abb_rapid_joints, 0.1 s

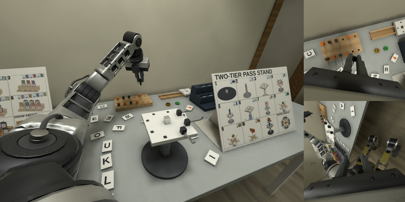R joints 128 63 -102 120 -31 69 40, 304 -108 1012, -18 68 -71, 18 -68 -71, 36. L joints 64 66 -25 75 53 -106 28, 474 578 942, 31 23 -92, 61 -79 1, 13. Torso joints 257. Base. Head 48 29. Camera 101 68 1156, 58 65 -49, 74 -67 0
T_ROB_R: MoveAbsJ [127.8,62.9,-102.4,120.0,-31.1,69.4,39.7], vmax, fine, tool0;
T_ROB_R: g_MoveTo 35.9;
T_ROB_L: MoveAbsJ [64.4,66.0,-24.7,75.2,53.1,-105.8,27.5], vmax, fine, tool0;
T_ROB_L: g_MoveTo 12.8;
Set_torso [256.7];
Set_base [0.0,0.0,0.0];
Set_head [48.1,29.1];

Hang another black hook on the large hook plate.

T_ROB_R: MoveAbsJ [127.8,62.9,-102.4,120.1,-31.2,69.3,39.7], vmax, fine, tool0;
T_ROB_L: MoveAbsJ [69.0,67.5,-27.5,82.6,60.9,-109.4,21.3], vmax, fine, tool0;
T_ROB_L: g_MoveTo 0.0;
Set_base [0.2,0.0,0.0];
